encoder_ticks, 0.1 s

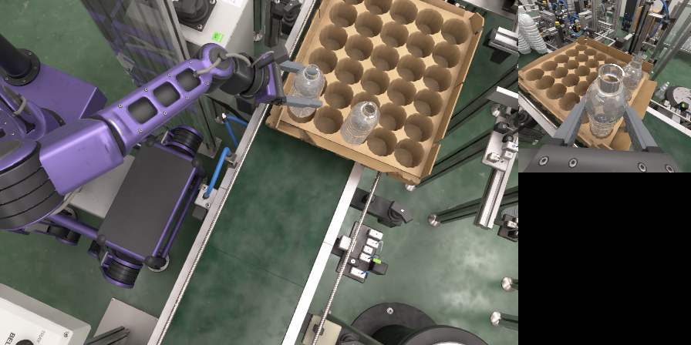R joints -154 -43 -106 119 -119 36 -86, 536 315 180, 68 42 -60, 52 -85 0, 57. Torso joints 54. Camera 578 -57 1048, -8 19 -98, 92 40 0
293,1554,843,3404,693,2461,1071,57,54

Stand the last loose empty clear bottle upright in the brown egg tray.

276,1506,822,3416,620,2492,1111,52,54
